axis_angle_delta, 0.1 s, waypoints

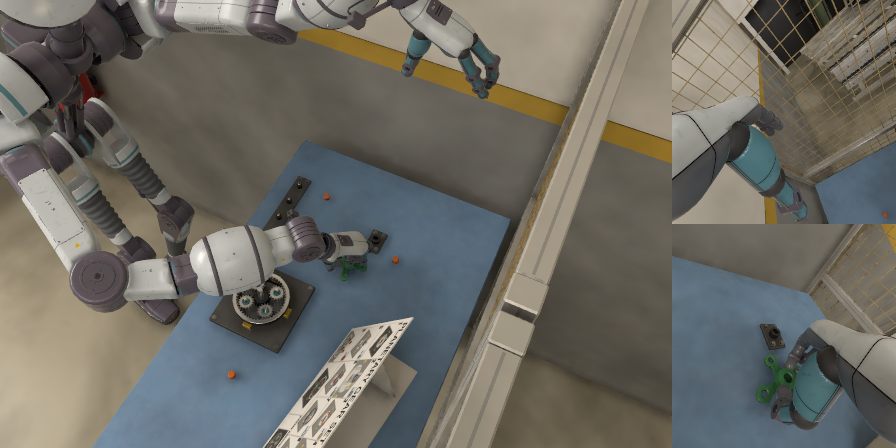R 822 81 27, 0 1 -100, 60 80 1, 15, tips 24 33 133, 26 82 135, 8 54 83. L 952 189 668, 7 17 -98, -98 -15 -10, 119, tips 21 14 152, 30 -130 154, 6 -130 154. Camera 1253 -597 1458, -31 45 -84, 83 56 -1

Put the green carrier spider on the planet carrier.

right position: -2.3 -4.1 3.6; rotation: 0.00 -0.02 1.00 6.3; gripper: 0.0; thumb: 0.0 0.3 -0.2; index: 0.1 -0.7 -0.3; middle: 0.0 0.1 -0.4
left position: 0.0 0.0 0.0; rotation: -0.36 -0.57 -0.74 0.2
